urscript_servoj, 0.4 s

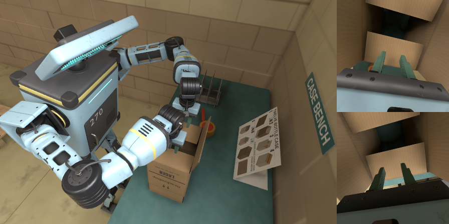R joints 111 26 -91 96 102 -88 -18, 450 -71 389, 1 9 -100, 100 -2 0, 41. L joints 115 25 -96 92 106 -86 -25, 462 77 392, -1 -8 -100, -100 3 1, 37. Torso joints 511. Base. Camera 569 -507 1070, -21 66 -72, 94 33 4
servoj([1.9296, 0.4452, -1.5829, 1.6686, 1.7802, -1.5413, -0.3189]) # right
rq_move(159) # right
servoj([2.0004, 0.4308, -1.6788, 1.6098, 1.8518, -1.4994, -0.4325]) # left
rq_move(168) # left
set_torso([0.511])
set_base([0.000, 0.000, 0.0000])

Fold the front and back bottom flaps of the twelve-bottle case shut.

servoj([2.0193, 0.3819, -1.4995, 1.4421, 1.8928, -1.6067, -0.4414]) # right
rq_move(252) # right
servoj([2.1004, 0.4645, -1.5648, 1.6475, 1.9954, -1.5462, -0.3834]) # left
rq_move(254) # left
set_torso([0.510])
set_base([0.000, 0.000, 0.0001])
